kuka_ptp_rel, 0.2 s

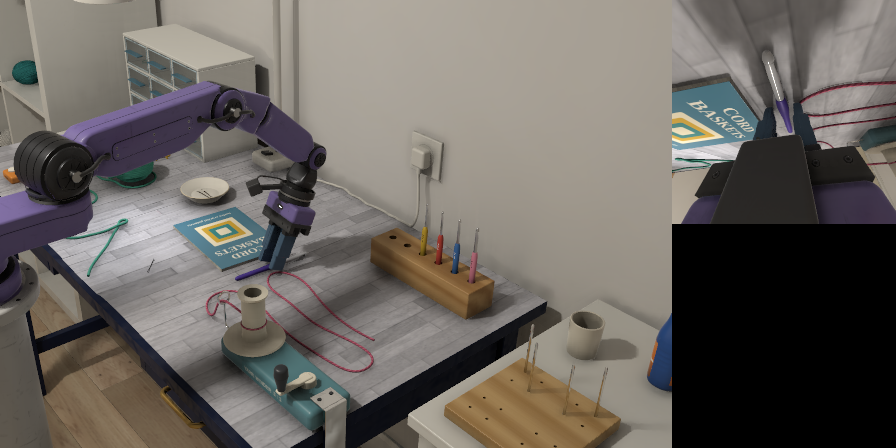R joints 0 -10 84 47 6 72 11, 551 102 20, -40 3 -92, -7 -100 0, 27. Camera -197 -964 813, 57 67 -48, 77 -64 2

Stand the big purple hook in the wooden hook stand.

GRIP(11.0)
